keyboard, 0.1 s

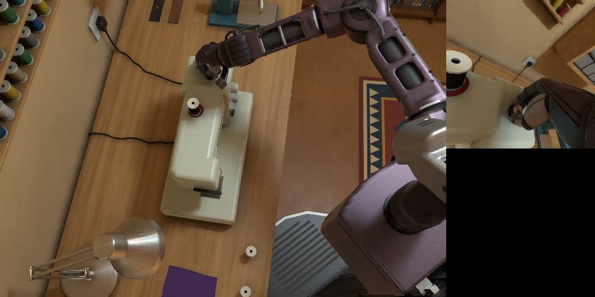R -87 968 559, 0 100 1, -82 0 57, 14, tips 12 24 105, 20 50 105, 5 50 105, -8 36 47, -18 35 43. Camera 1253, -5 94 33, 100 5 0

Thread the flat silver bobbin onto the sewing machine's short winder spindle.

> x1 thumb 0 -5 1 index 0 3 1 middle 0 3 1
